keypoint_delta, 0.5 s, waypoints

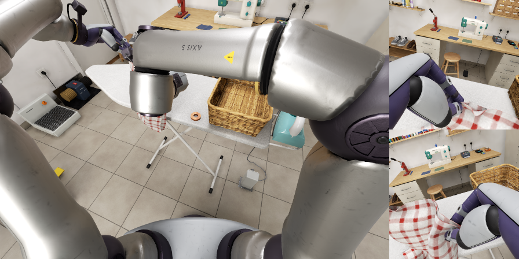R -107 323 433, -51 67 54, 74 1 68, 0, tips 16 41 137, 23 56 138, 5 54 138, -12 53 134. L -229 290 574, 69 73 6, 8 1 -100, 0, tips 14 -38 135, 22 -49 136, 6 -52 138, -12 -52 134. Camera 1436, 0 79 61, 100 0 0

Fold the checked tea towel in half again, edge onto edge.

R476439504526538468524530480t506543477i498473486m500488492r500500500 L438479458532462510530462509t507464483i498520489m500512493r500500500
